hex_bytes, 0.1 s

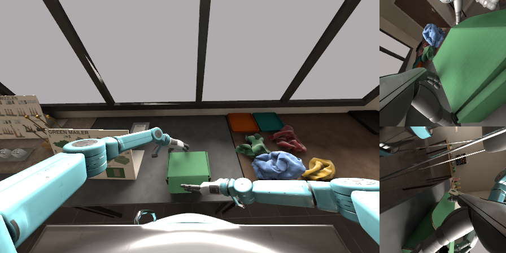R 62 667 207, -23 80 56, -97 -13 -21, 96, tips 40 -31 113, 25 134 107, 4 153 102. L -72 681 397, -1 99 17, -100 0 -8, 83, tips 15 2 125, 22 -96 125, 4 -95 125. Base. Head 0 49. Camera 1599, 0 75 66, 100 0 0

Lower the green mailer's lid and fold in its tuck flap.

8348048057FE81D8070008008008008008008008008008008008008008008008002118008008007FC80A7F4800800800800800800800800
